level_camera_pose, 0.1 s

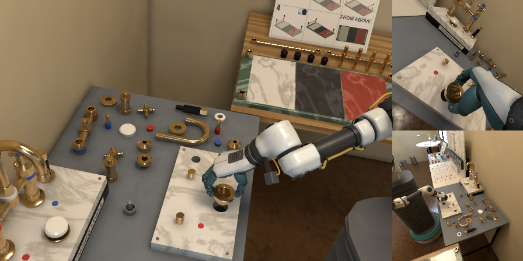R 142 850 679, 0 100 0, -100 0 9, 49, tips 15 13 125, 24 77 126, 6 77 126, -10 42 56, -22 42 51. Base. Camera 938, 6 69 73, 100 -8 0
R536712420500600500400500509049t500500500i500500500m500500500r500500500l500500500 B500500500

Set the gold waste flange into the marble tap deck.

R536714420500600500400500509035t501516498i499492499m500493498r500499501
